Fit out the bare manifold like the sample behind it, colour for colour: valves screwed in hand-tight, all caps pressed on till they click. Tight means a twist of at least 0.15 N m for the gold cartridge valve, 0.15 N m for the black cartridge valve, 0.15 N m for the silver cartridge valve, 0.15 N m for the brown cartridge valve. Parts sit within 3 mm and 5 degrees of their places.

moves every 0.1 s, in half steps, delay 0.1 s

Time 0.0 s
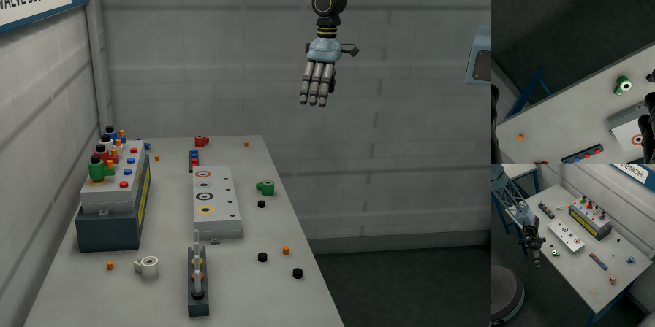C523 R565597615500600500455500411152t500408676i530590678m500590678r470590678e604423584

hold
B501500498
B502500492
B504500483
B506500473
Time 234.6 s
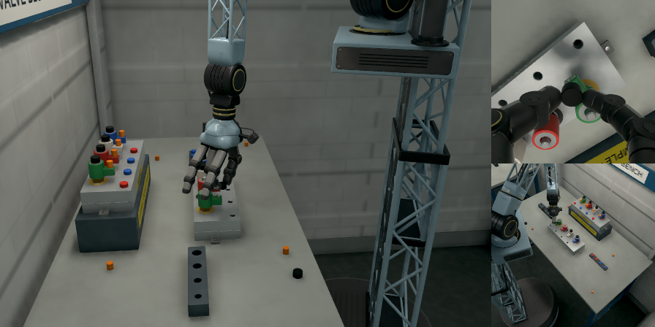C523 R486637537496600495443493418020t500476675i530610668m500519678r470610668e503453553

R448484571499508502500
R462494553499506502500
R479508530
R491518515500502500500
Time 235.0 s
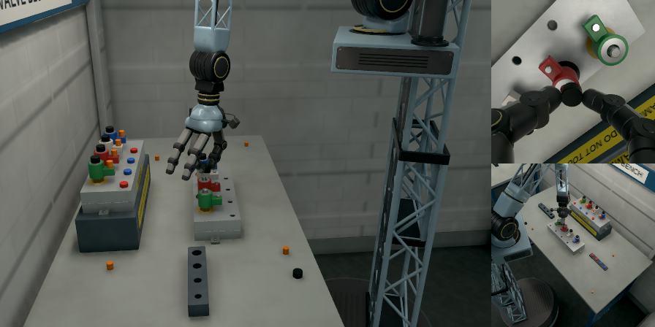C523 R475633553494600493439491422020t500476675i530610668m500519678r470610668e498451572

R497516505
R500506500
hold
hold
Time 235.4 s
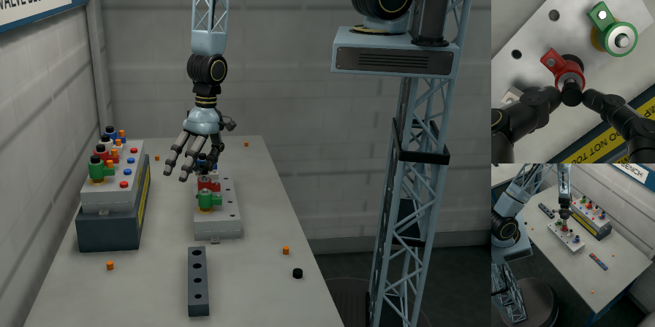C523 R473636554494600493438491422020t500476675i530610668m500519678r470610668e496453573

R498500501t500503499i500501499m500495498r500501500
R498504501t500507498i500499500m500490496r500500501
R498508501t500511496i500495503m500483493r500495503
R498512499t500512496i500492505m500482493r500492505
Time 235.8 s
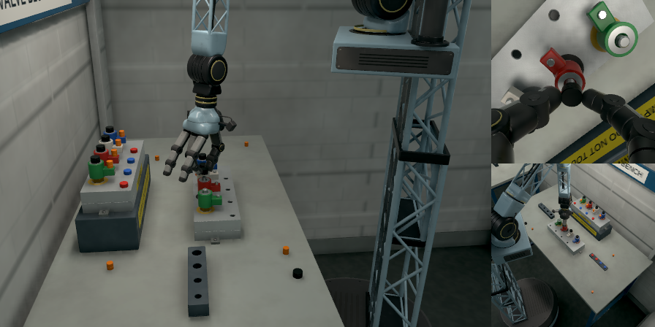C523 R473636554494600493438491422020t500476675i530610668m500519678r470611667e496454572

R499512498i500492505r500492505
R500512500i500492505r500492505
R501510502i500493504r500493504
R501510502i500494503m500483494
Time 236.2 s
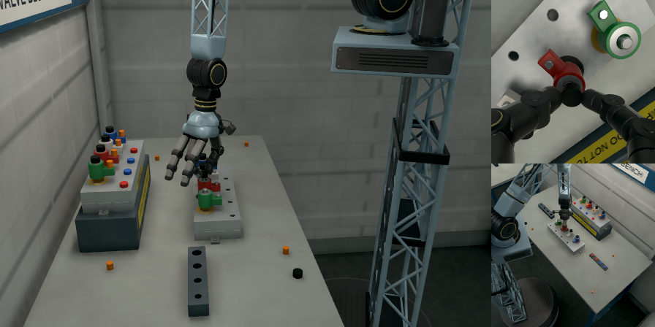C523 R473639554494600494438491422018t500477675i530602673m500518677r470602673e495456571

R500512500
R499512498
R499510498i500498501r500498500
R500512500
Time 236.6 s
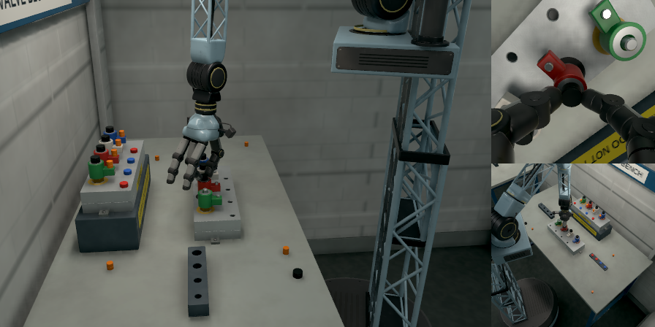C523 R473641554494600494438492422018t500477675i530596676m500518677r470598675e494458570

R498514501
R500500500r500499501
hold
hold
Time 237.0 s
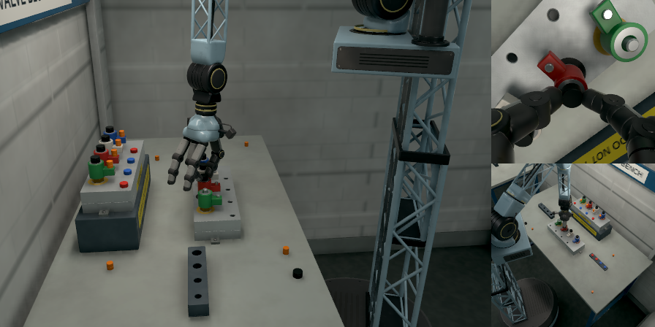C523 R473641554494600494438492422018t500477675i530595677m500518678r470596676e494458570

hold
R498502501
hold
Rt500509497m500485494
Rt500504499m500493498
R500504500t500499500m500500501
Rm500501500
Rt500499500
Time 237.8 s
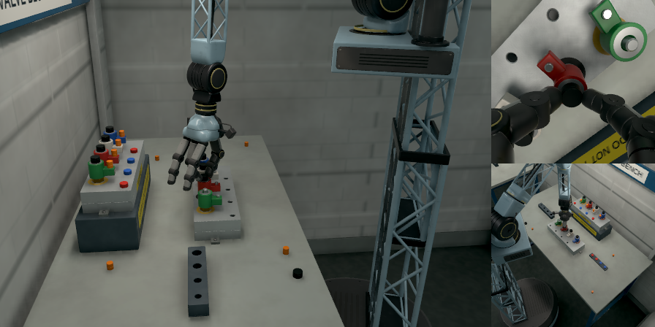C523 R473641554494600494438491422019t500476675i530595677m500519678r470595677e494458570

Rt500499500m500501499
R498500501m500500499
R498488499t500495500m500504499
R499472496t500491501i500513493m500509500r500513493
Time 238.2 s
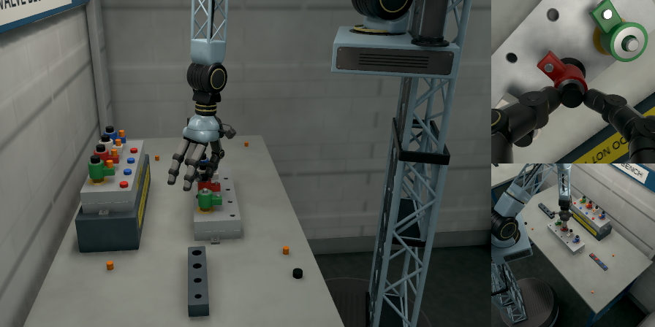C523 R473641554494600494438492422022t500475675i530595677m500521678r470595677e494458570

R516462481t500490501i500517491r500520488
R534462462t500494501i500517490m500505501r500521487
R554480438501500498500t500499500i500515489r500516489
R566502421t500502500i500512491r500512491
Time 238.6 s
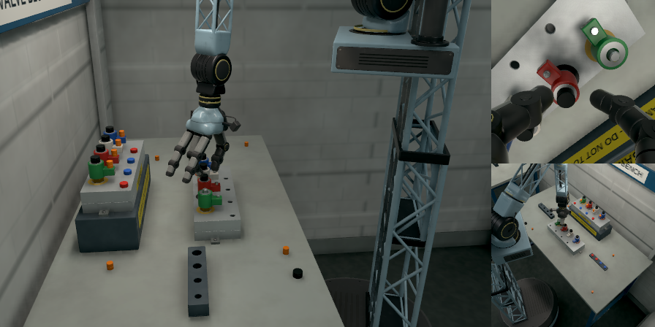C523 R477634549494600493438491422039t500466676i530611668m500529678r470614665e499452568

R572520413503500497500i500511491
R572528411r500504496
R573532408r500502498
R577532405502500499500i500505496
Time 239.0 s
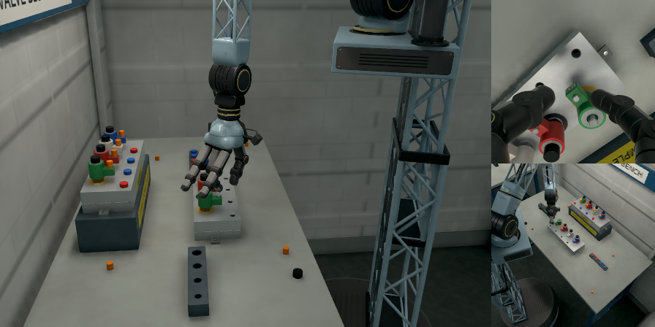C523 R492638531496600495437493422037t500468675i530621660m500529678r470622659e506454547

R579534401i500505496
R580536396502500499500r500505496
R583540398503500497500i500501499
R587540399r500503497
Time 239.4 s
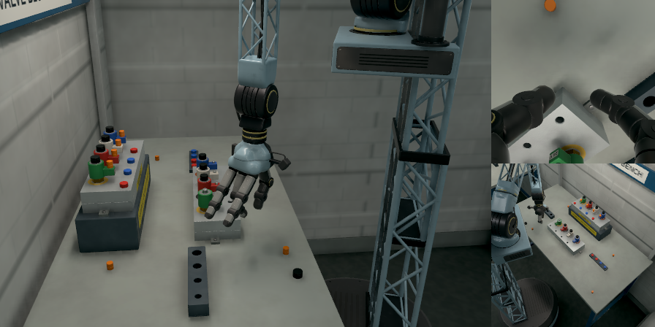C523 R509646509497600496437495422037t500469675i530624658m500529678r470623658e519460523

R587540399
R584538402502498499500
R576536410i500502498
R561538426
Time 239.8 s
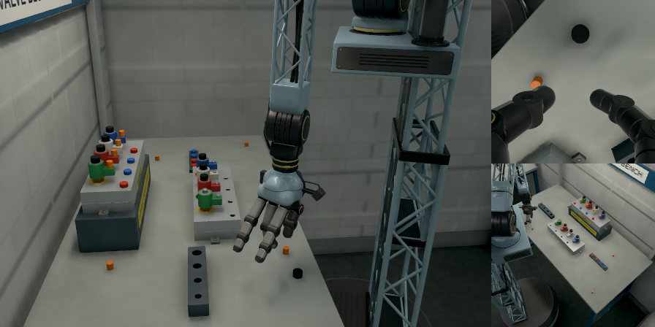C523 R527654488498600499438498422037t500469675i530623658m500529678r470625657e535469504

R544538447499500498500
R525536471
R510528489
R503514497
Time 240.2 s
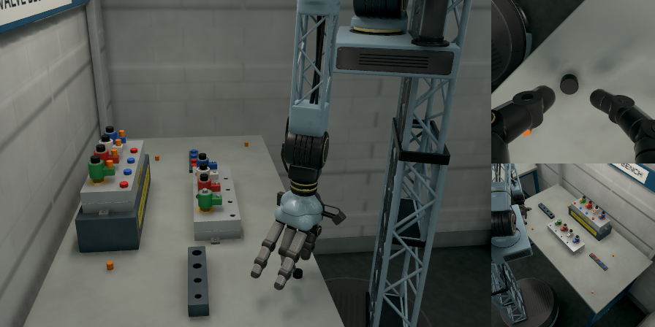C523 R535662479499600499437499422037t500469675i530623659m500529678r470625656e543478495

hold
hold
hold
R499504504
R498512507
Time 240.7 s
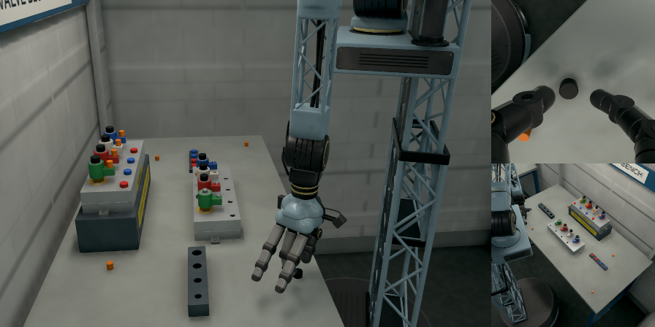C523 R535663478499600499437498422037t500469675i530623659m500529678r470625656e543479494

R498518509
R500520506i500502498m500498500
R499520504t500504501m500494500
R501520502t500508501m500491500
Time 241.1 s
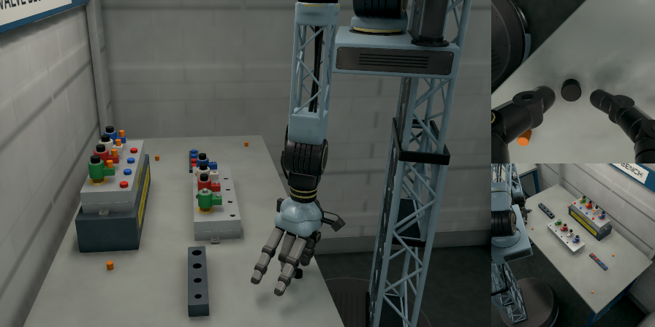C523 R535666479499600499438498422036t500469675i530623659m500528678r470625656e542482494

R501516502t500511500m500489500
R501508502t500507500m500494500
R498506501t500506500m500495500
Rt500502499i500502498m500496498r500498502
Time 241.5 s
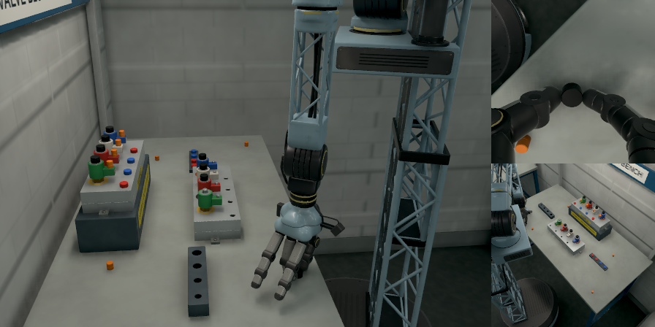C523 R535669480499600499438499422021t500476676i530622659m500520679r470625656e542485493

Rt500503499i500499501m500494498r500493506
Ri500497502
Ri500497502m500496498r500493506
Ri500497502r500493505
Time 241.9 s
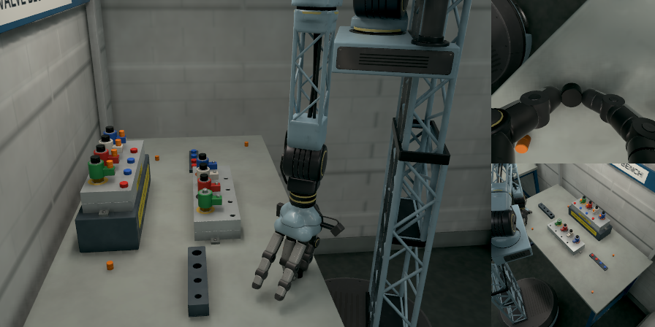C523 R535669480500600499437499422020t500475676i530620661m500519678r470620661e541485493

R498504501i500494504
R496492501i500493505
R491476504499500502500r500497502
R475458523
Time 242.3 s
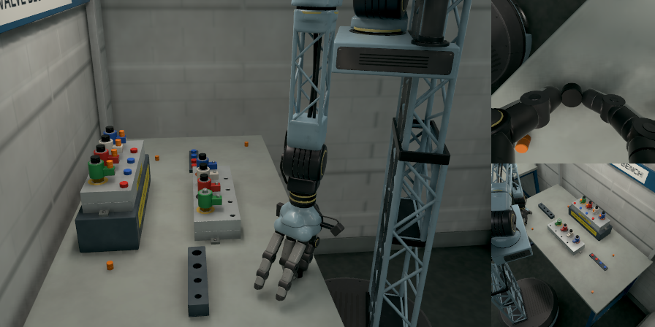C523 R534669480499600499437499422020t500476676i530614665m500519678r470613666e541485493

R456450545499500502500
R429448566496500501500
R411450579496500501500
R403450588
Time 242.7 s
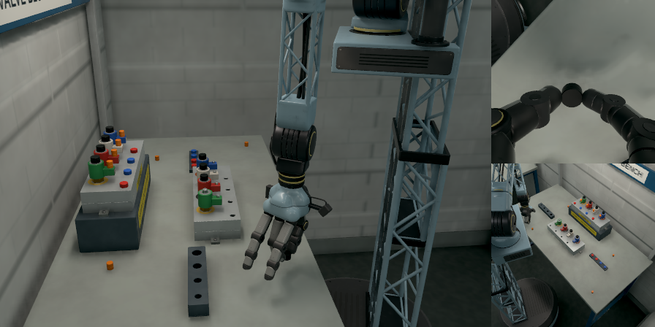C523 R526659488498600497438497422020t500476676i530611667m500519678r470611667e535475501

R405448587499500502500
R405448587
R405446587499500502500
R405446587
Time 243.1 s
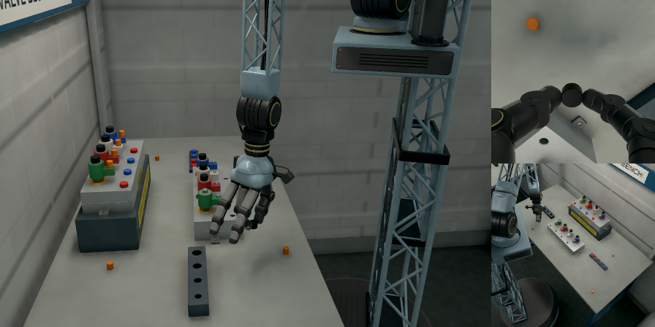C523 R505648506496600496438494422020t500476676i530611667m500519678r470611667e519464520

R409448586498500501500
R415452578498502501500
R422458572498502501500
R437470558499500502500
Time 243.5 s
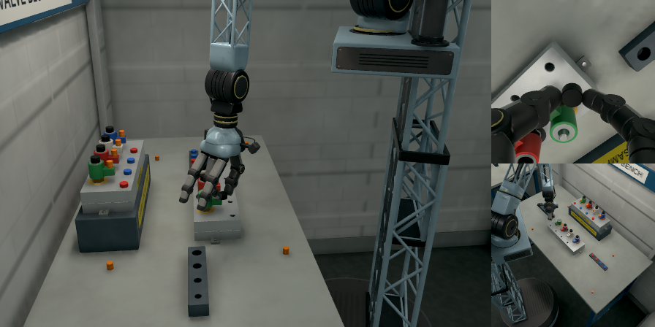C523 R486638524495600494438493422020t500476676i530611667m500519678r470611667e507455544

R453484548
R472504528
R487518514
R497518505
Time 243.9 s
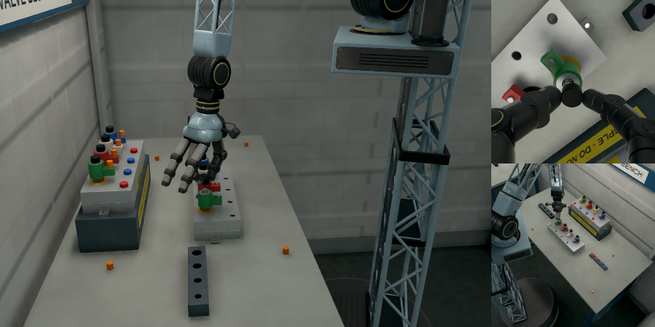C523 R476634534494600494438491422020t500476676i530611667m500519678r470611667e502453557

hold
hold
hold
Rt500504499m500494499
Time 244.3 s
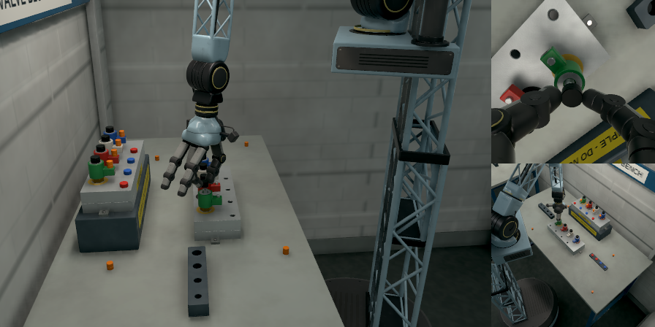C523 R475636534494600494438492422020t500476676i530611667m500519678r470611667e501455557

R502504499t500508497i500498501m500489496r500498501
R502510501t500512495i500494503m500482493r500494504
R502512501t500513495i500492505m500481492r500492505
R500510500i500492505r500492505
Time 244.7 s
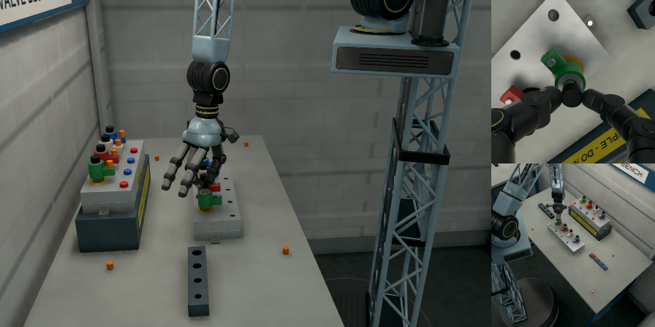C523 R476637534494600494438492422018t500477675i530609669m500519678r470609668e501456556

R500510500i500493504r500492504
R500510500i500492504r500494503
R502510499r500494503
R502510499
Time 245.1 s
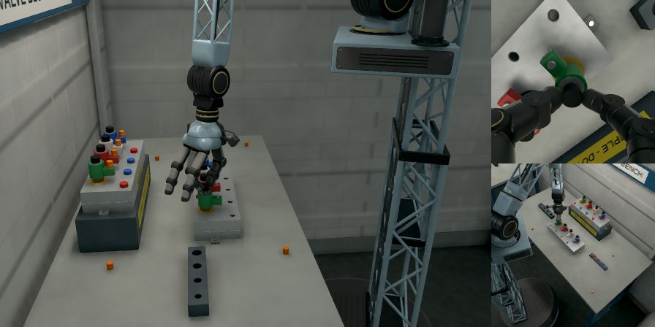C523 R476639534494600494438492422018t500477675i530600674m500519678r470600674e500457555

R500512500498500501500i500497501r500496502
R500512500
R500512500
R500500500
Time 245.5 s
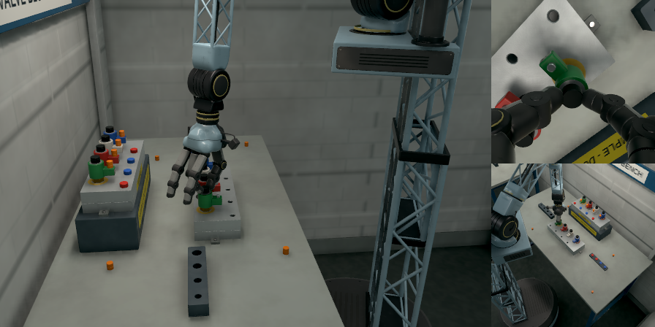C523 R476641534494600493438491422017t500478675i530595676m500519678r470595676e499459555

hold
hold
hold
hold
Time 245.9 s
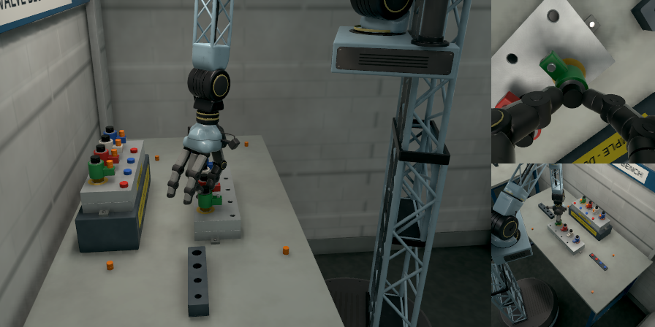C523 R476641534494600493438491422018t500478675i530594676m500519678r470595676e499459555

hold
Rt500510497m500482494
R500502500t500504499m500492498
Rt500499500m500499500
Rm500501500
R500500500t500499500
R500496500t500499500m500501500
R500484500t500498500i500502499m500502500r500502499
R499468504500496500500t500494500i500507497m500507499r500507497
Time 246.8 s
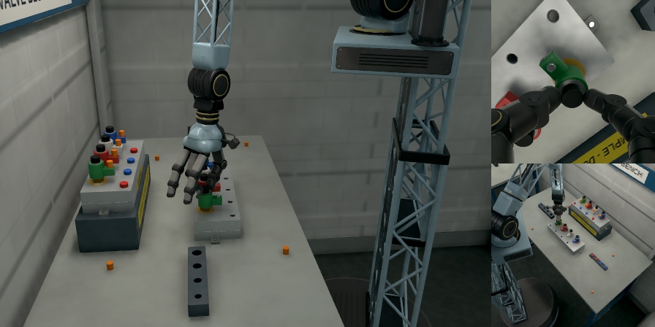C523 R476640534494600493438491422022t500475675i530595676m500521678r470595676e499459555

R501452520502492499500t500493500i500518490r500517491
R505444542502488499500t500498501i500520488m500502500r500522487
R511456572499486498500i500519487r500519487
R513474598499482498500t500503500i500514490
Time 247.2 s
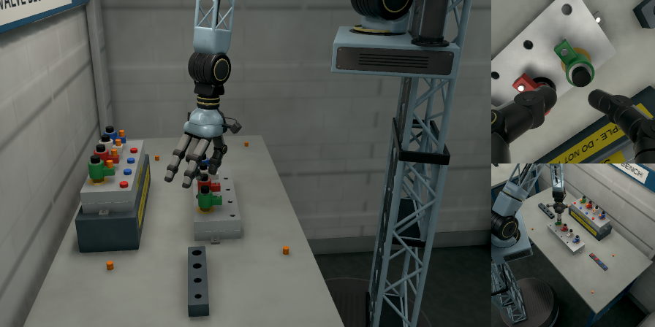C523 R476630540494600494443491418032t500471676i530612666m500526678r470613666e502451561

R519492619501480498500t500502500i500508494m500499500r500508493
R524502630501478498500i500505496
R525514636501478498500
R523522637502476499500i500502498r500502498
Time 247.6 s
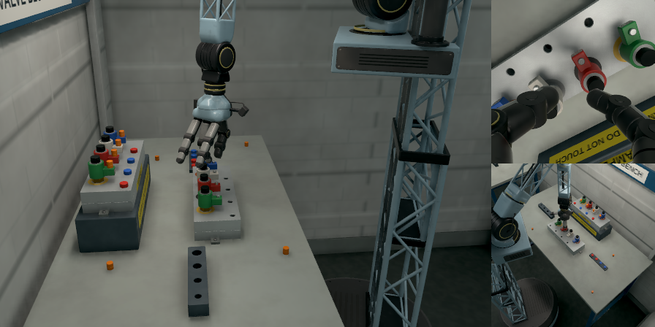C523 R481629565496600493456492410029t500473676i530623658m500525678r470623658e500446580

R523526635502476499500
R522526633502478499500
R522524637504478499500
R520524638502478499500
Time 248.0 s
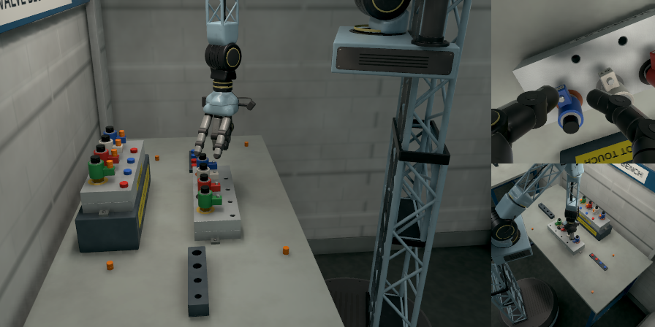C523 R486635593498600494472493404029t500473676i530624657m500525678r470624657e496449598

R520524638502476499500
R520526639502476499500
R520526639504478499500
R522524631504480499500
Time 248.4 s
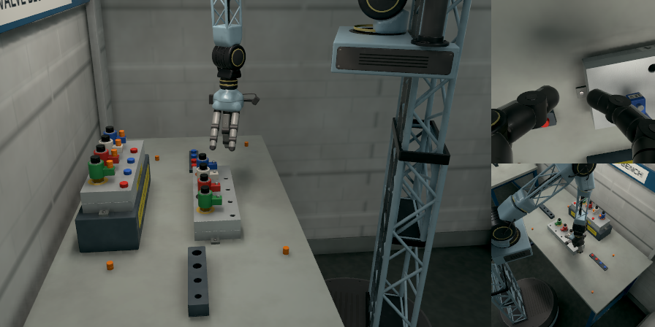C523 R490640623499600494490494401029t500473676i530624657m500525678r470624657e495454621

R518520609502482501500
R513516588502484501500e518516576
R510514576502486499500e526516582
R509514574502488499500e538514598
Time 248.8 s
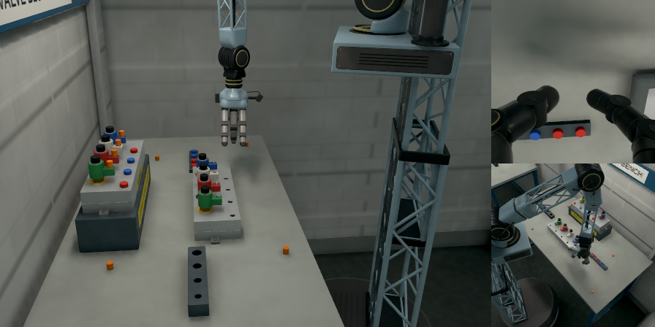C523 R493644644500600496503496400029t500473676i530624657m500525678r470624657e499459642

R510514576502488499500e548516603
R511512574501490502500e553516598
R512510569501490502500e551516586
R512514577502486499500e555518585
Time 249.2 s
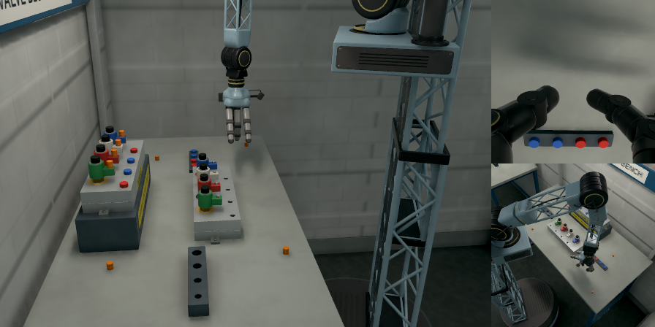C523 R496647660500600496512496401029t500473676i530624657m500525678r470624657e509462663

R517516595502484499500e562524587
R520520608500482500500e567528588
R519524613501482502500e562532579
R516530609501480502500e563540576
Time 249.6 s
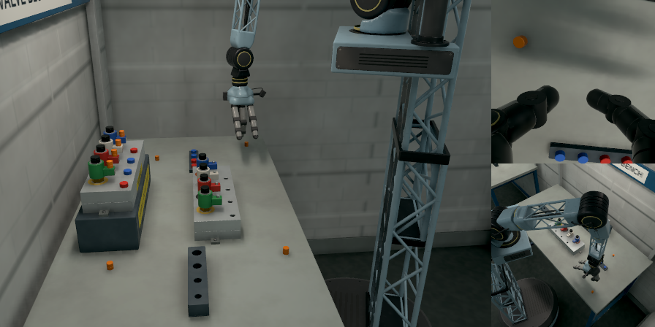C523 R499651680501600497524497403029t500473676i530624657m500525678r470624657e522467682

R514540592502482501500e552550565
R512546569502486501500e534552549
R506544540501492502500e509546527
R502534516502496501500e489530505
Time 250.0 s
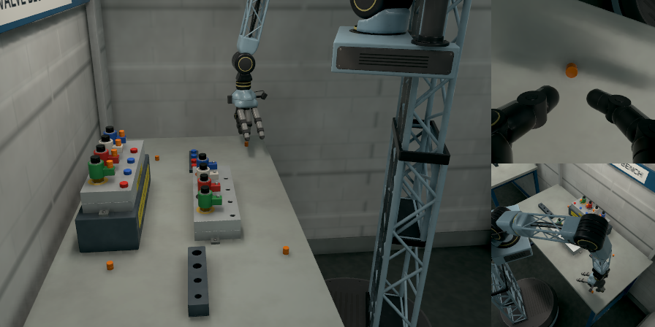C523 R502659698501600498535498406029t500473676i530624657m500525678r470624657e534478697

R501520502502498499500e484516496
hold
hold
hold
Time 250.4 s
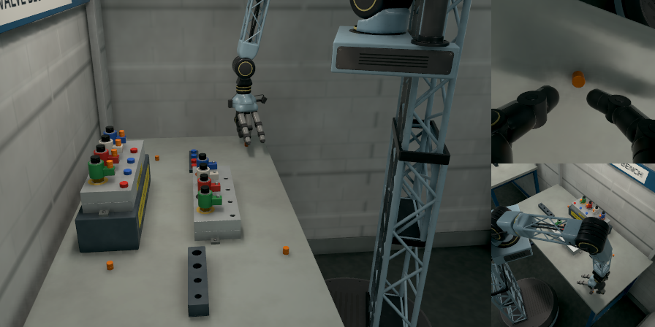C523 R502663699501600498536498407029t500473676i530624657m500525678r470624657e533482698

R505500497
R509504496
R512506497
R512510497
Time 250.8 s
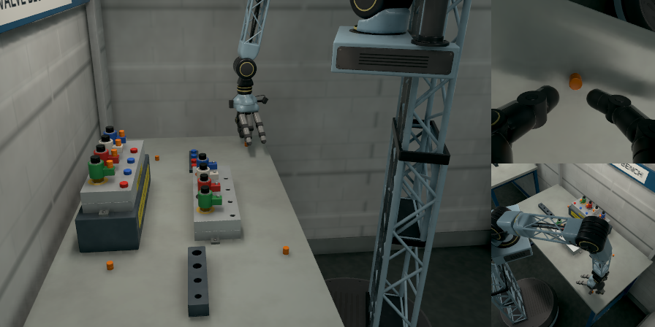C523 R504663698501600498536498407029t500473676i530624657m500525678r470624657e532482698

R508516498
R503520497t500501500m500498500
R502520499t500505500m500495500
R502518501
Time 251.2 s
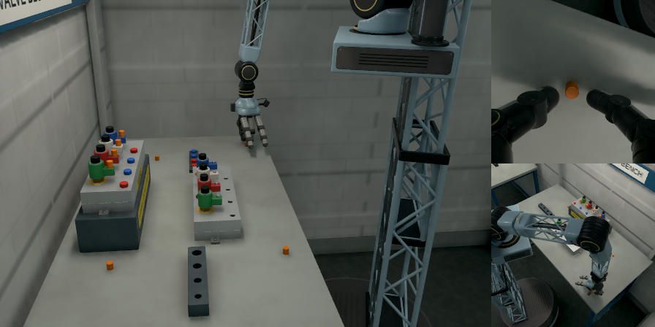C523 R505667698501600498536498407028t500473676i530624657m500524678r470624657e530484697

R502514499t500505500m500495500
R499508498t500505500m500495500
R500504500t500505500m500495500
R500502500m500495500
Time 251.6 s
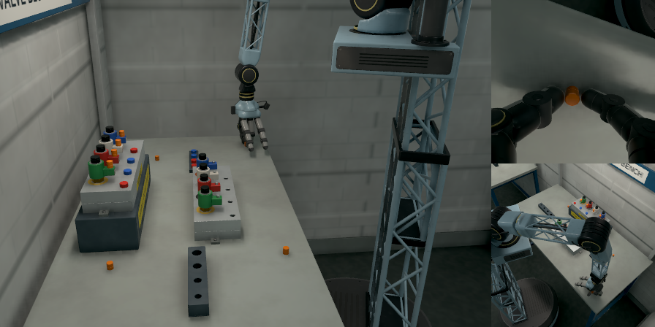C523 R505669698501600498536498407016t500479676i530624657m500518678r470624657e528487697

Rt500504500m500495500
Rt500502499i500499502m500496498r500498502
Ri500496504m500496498r500494505
Ri500494505r500493506
